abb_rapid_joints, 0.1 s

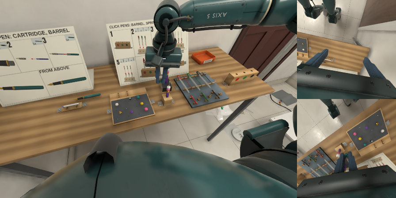R joints 111 42 -108 109 -76 82 -96, 427 -163 166, 0 0 -100, 34 94 0, 12. L joints 8 113 13 121 121 -95 33, 311 365 288, 0 0 -100, 0 100 0, 110. Torso joints 355. Base. Head -16 51. Camera 103 -21 477, 61 -18 -77, -28 -96 0
T_ROB_R: MoveAbsJ [111.1,42.1,-107.9,109.4,-76.3,81.6,-96.5], vmax, fine, tool0;
T_ROB_R: g_MoveTo 11.6;
T_ROB_L: MoveAbsJ [8.1,113.1,12.8,120.5,120.6,-95.4,33.0], vmax, fine, tool0;
T_ROB_L: g_MoveTo 110.0;
Set_torso [354.8];
Set_base [0.0,0.0,0.0];
Set_head [-16.1,50.6];

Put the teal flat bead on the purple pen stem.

T_ROB_R: MoveAbsJ [112.1,46.9,-107.7,108.8,-76.3,84.2,-101.4], vmax, fine, tool0;
T_ROB_R: g_MoveTo 0.2;
Set_base [-0.2,-0.2,0.0];
